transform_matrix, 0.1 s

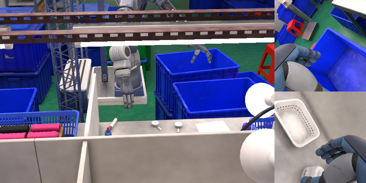R 187 -565 251, -3 15 -99, 22 -96 -16, 47, tips 13 13 105, 18 70 105, 3 74 105, -10 73 102. L 616 -108 240, 0 0 -100, -100 0 0, 81, tips 13 10 103, 18 -89 104, 3 -89 105, -11 -90 102. Camera 158 -1863 980, 5 88 -46, 100 -6 -1
right matrix: 0.974 0.223 -0.033 0.187 0.226 -0.962 0.152 -0.565 0.002 -0.155 -0.988 0.251; gripper: 0.047; thumb: 0.013 0.013 0.105; index: 0.018 0.070 0.105; middle: 0.003 0.074 0.105; ring: -0.010 0.073 0.102
left matrix: 0.000 -1.000 -0.002 0.616 -1.000 0.000 0.001 -0.108 -0.001 0.002 -1.000 0.240; gripper: 0.081; thumb: 0.013 0.010 0.103; index: 0.018 -0.089 0.104; middle: 0.003 -0.089 0.105; ring: -0.011 -0.090 0.102

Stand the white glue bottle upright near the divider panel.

right matrix: 0.999 -0.052 0.003 0.155 -0.052 -0.993 0.103 -0.596 -0.002 -0.103 -0.995 0.238; gripper: 0.046; thumb: 0.012 0.007 0.105; index: 0.018 0.072 0.105; middle: 0.003 0.071 0.105; ring: -0.010 0.072 0.102
left matrix: 0.000 -1.000 -0.001 0.616 -1.000 0.000 0.000 -0.108 0.000 0.001 -1.000 0.240
